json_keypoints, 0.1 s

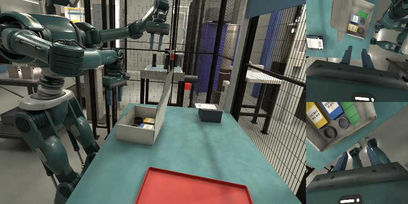R 348 -45 149, -1 0 -100, -31 -95 0, 58. L 496 132 389, -5 -21 -98, -100 0 5, 30. Base. Camera 674 -814 442, -17 93 -34, 98 20 5
{"right": {"points": [348.9, -45.1, 268.6, 360.1, -8.2, 148.6, 335.7, -81.8, 148.7]}, "left": {"points": [501.5, 158.1, 506.1, 470.7, 132.3, 390.3, 520.3, 132.4, 387.8]}, "base": [0.0, 0.0, 0.000]}

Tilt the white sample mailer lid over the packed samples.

{"right": {"points": [350.0, -45.5, 268.2, 361.0, -8.6, 148.2, 336.7, -82.2, 148.3]}, "left": {"points": [502.4, 157.8, 505.6, 471.7, 131.9, 389.8, 521.3, 132.0, 387.3]}, "base": [-7.1, 12.9, -0.036]}
